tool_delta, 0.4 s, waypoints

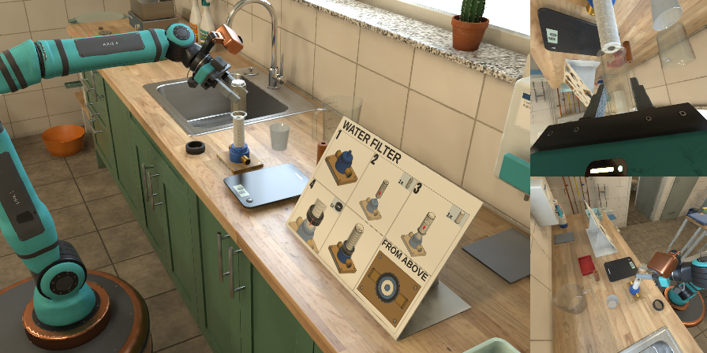R -71 557 1416, 76 57 -31, 38 0 93, 42. Base. Camera 771, 0 50 87, 100 0 0

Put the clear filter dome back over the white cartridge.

R537500525500500500490 B500500500
